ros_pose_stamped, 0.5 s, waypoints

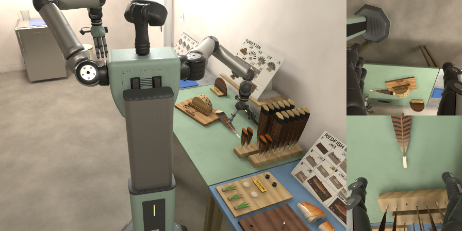R 270 -628 133, 1 0 -100, 15 -99 0, 126, tips 0 -73 146, 23 101 130, 0 71 148, -23 103 129. L 478 199 564, 0 0 -100, 99 16 0, 126, tips 0 76 145, 23 -74 147, 0 -74 147, -23 -74 147. Base. Camera -1097 105 1120, 82 -18 -54, -20 -98 1
right_pose: {position: {x: 0.2701, y: -0.6277, z: 0.1335}, orientation: {x: -0.997, y: -0.073, z: -0.003, w: 0.001}}
right_gripper: {position: 0.1261}
right_thumb: {thumb_x: 0.0000, thumb_y: -0.0734, thumb_z: 0.1457}
right_index: {index_x: 0.0230, index_y: 0.1014, index_z: 0.1299}
right_middle: {middle_x: 0.0000, middle_y: 0.0710, middle_z: 0.1475}
right_ring: {ring_x: -0.0230, ring_y: 0.1033, ring_z: 0.1286}
left_pose: {position: {x: 0.4783, y: 0.1991, z: 0.5636}, orientation: {x: -0.649, y: -0.761, z: 0.002, w: 0.000}}
left_gripper: {position: 0.1261}
left_thumb: {thumb_x: 0.0000, thumb_y: 0.0758, thumb_z: 0.1449}
left_index: {index_x: 0.0230, index_y: -0.0741, index_z: 0.1465}
left_middle: {middle_x: 0.0000, middle_y: -0.0741, middle_z: 0.1465}
left_ring: {ring_x: -0.0230, ring_y: -0.0741, ring_z: 0.1465}
base: {forward: 0.0000, left: 0.0000, turn_left: 0.000}

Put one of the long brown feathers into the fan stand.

right_pose: {position: {x: 0.2708, y: -0.6277, z: 0.1071}, orientation: {x: -0.997, y: -0.073, z: -0.003, w: 0.001}}
right_gripper: {position: 0.1044}
right_thumb: {thumb_x: 0.0000, thumb_y: -0.0596, thumb_z: 0.1451}
right_index: {index_x: 0.0230, index_y: 0.1022, index_z: 0.1285}
right_middle: {middle_x: 0.0000, middle_y: 0.0601, middle_z: 0.1466}
right_ring: {ring_x: -0.0230, ring_y: 0.1035, ring_z: 0.1291}
left_pose: {position: {x: 0.4787, y: 0.1991, z: 0.5635}, orientation: {x: -0.649, y: -0.761, z: 0.002, w: 0.001}}
base: {forward: -0.0001, left: -0.0001, turn_left: 0.000}
